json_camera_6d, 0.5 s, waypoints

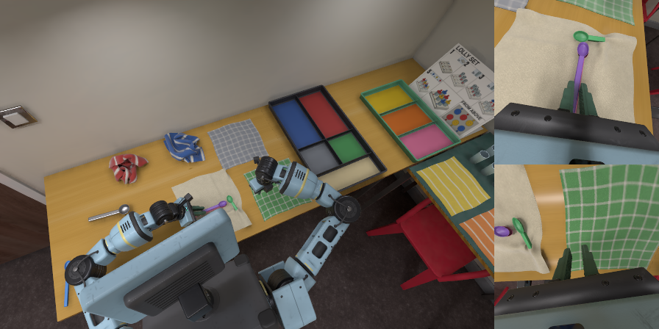R 63 113 1120, -4 47 88, 83 -48 29, 20. L -198 204 1119, 58 11 80, 41 82 -41, 11. Base. Camera 1943, 4 -46 -89
{"right": {"position": [0.063, 0.113, 1.120], "rotation": [-0.557, -0.743, 0.370, 0.829, -0.477, 0.291], "gripper": 0.020}, "left": {"position": [-0.198, 0.204, 1.119], "rotation": [0.702, -0.566, -0.432, 0.408, 0.817, -0.408], "gripper": 0.011}, "base": [0.000, 0.000, 0.000]}

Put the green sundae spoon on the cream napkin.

{"right": {"position": [0.063, 0.113, 1.120], "rotation": [-0.560, -0.741, 0.369, 0.827, -0.480, 0.292], "gripper": 0.020}, "left": {"position": [-0.196, 0.203, 1.117], "rotation": [0.706, -0.566, -0.426, 0.407, 0.816, -0.411], "gripper": 0.026}, "base": [0.000, 0.000, 0.000]}
